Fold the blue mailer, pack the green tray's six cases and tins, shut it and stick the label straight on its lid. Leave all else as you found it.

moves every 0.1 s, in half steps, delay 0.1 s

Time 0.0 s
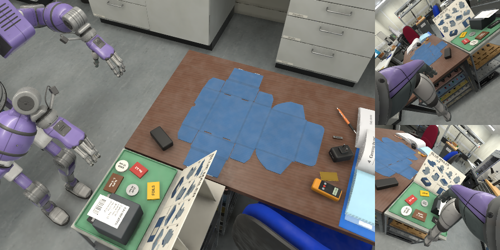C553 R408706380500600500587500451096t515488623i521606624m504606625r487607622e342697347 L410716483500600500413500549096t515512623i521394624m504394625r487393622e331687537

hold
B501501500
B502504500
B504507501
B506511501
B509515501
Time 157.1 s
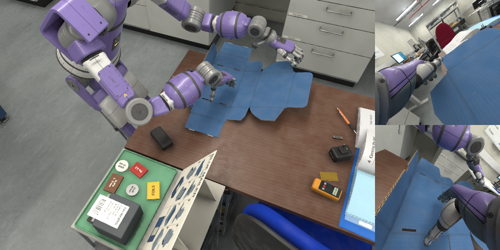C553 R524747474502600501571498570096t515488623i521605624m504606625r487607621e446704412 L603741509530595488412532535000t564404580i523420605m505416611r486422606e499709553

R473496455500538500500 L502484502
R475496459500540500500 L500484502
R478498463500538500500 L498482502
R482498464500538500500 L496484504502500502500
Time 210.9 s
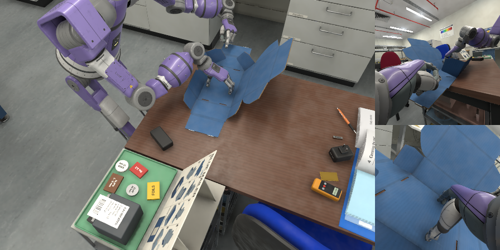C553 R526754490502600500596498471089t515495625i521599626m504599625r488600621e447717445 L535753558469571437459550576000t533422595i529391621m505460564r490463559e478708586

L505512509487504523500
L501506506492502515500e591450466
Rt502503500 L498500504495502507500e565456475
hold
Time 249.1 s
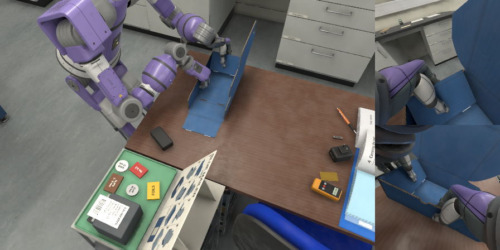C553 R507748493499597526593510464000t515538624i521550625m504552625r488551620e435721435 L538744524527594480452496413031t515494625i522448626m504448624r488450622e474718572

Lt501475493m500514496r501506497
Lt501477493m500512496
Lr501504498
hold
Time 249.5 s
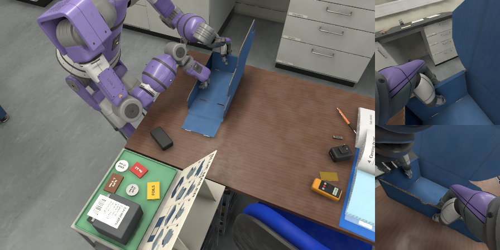C553 R506748493499597526593510464000t515538624i521550625m504552625r487551621e435721435 L539744524528594481452497413014t515481624i521452625m504453625r488454621e474718572

Lt501477494i497519490
hold
hold
hold
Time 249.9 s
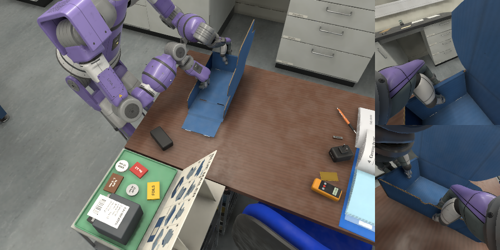C553 R506748492499597526593510464000t515538624i521550625m504552625r487551621e435721434 L539744524528594481452497413013t515480624i521452625m503453625r488454621e474718572

hold
hold
hold
Lt500478494i497518491m503511494r500502499
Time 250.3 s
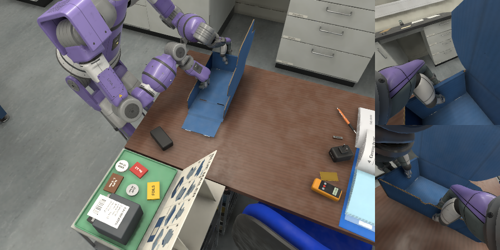C553 R506748493499597526593510464000t515538624i521550625m504552625r487551621e435721435 L539744524528594481452497413012t515479624i521452625m503453625r488454621e474718572

hold
hold
hold
hold
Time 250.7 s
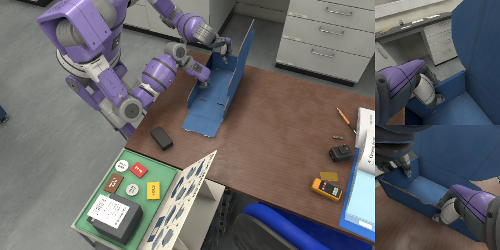C553 R506748493499597526593510464000t515538624i521550625m504552625r487551621e435721435 L539744524528594481452497413010t515478623i522452625m503454625r488454621e474718572

hold
hold
hold
hold
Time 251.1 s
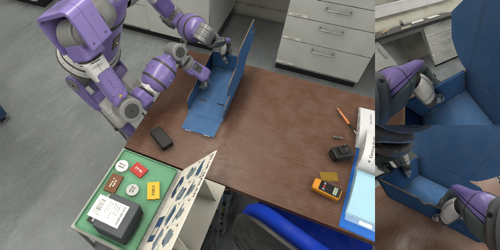C553 R506748493499597526593510464000t515538624i521550625m504552625r487551621e435721435 L539744524528594481452497413009t514477623i522452625m503454624r488454621e474718572

hold
hold
Lt500480494i497517492
hold
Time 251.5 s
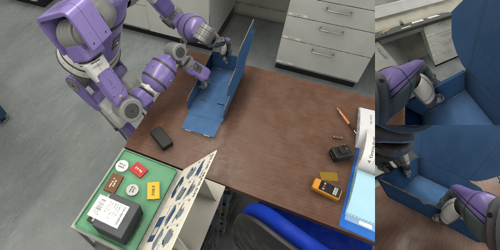C553 R506748493499597526593510464000t515538624i521550625m504552625r487551621e435721434 L539744524528594481452497413008t514476623i522452625m503454624r488454621e474718572

hold
hold
Li498515492
hold
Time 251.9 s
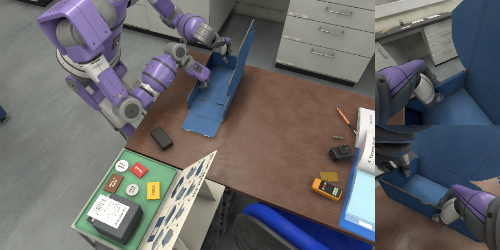C553 R506748492499597526593510464000t514538624i521550625m504552625r487551621e435721434 L539744524528594481452497413004t514473622i521453625m503454624r488455620e474718572

L493504493
L493508493i498515493
L495510495
L496510496
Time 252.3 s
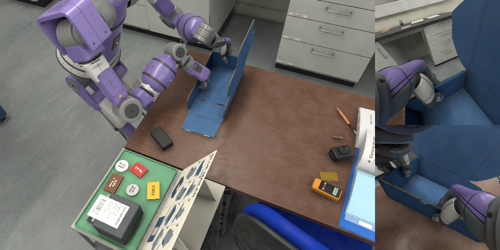C553 R506748492499597526593510464000t514538624i521550625m504552625r487551621e435721434 L539745524528594481452497413004t514472622i521452625m503454624r488455620e474718572

L496508496
hold
hold
hold
